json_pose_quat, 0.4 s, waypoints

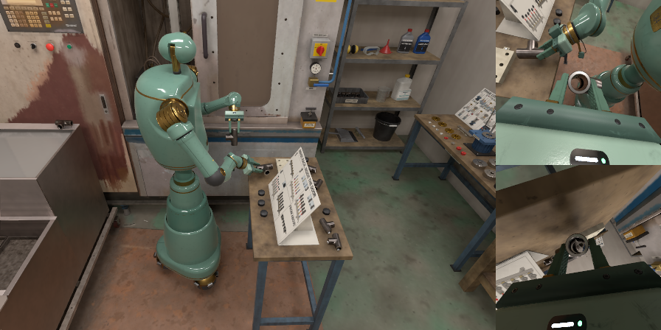R 434 24 914, 76 38 -53, -26 92 29, 38. L 289 172 1069, 1 -76 -65, -100 -1 0, 37. Base. Camera 293 -1363 1991, 4 79 -61, 100 -3 3
{"right": {"position": [0.434, 0.024, 0.914], "rotation": [0.446, -0.052, 0.872, 0.193], "gripper": 0.038}, "left": {"position": [0.289, 0.172, 1.069], "rotation": [0.294, 0.644, -0.639, 0.301], "gripper": 0.037}, "base": [0.000, 0.000, 0.000]}

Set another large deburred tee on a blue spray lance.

{"right": {"position": [0.432, 0.023, 0.928], "rotation": [0.438, -0.030, 0.876, 0.201], "gripper": 0.000}, "left": {"position": [0.289, 0.173, 1.070], "rotation": [0.296, 0.644, -0.638, 0.301], "gripper": 0.027}}
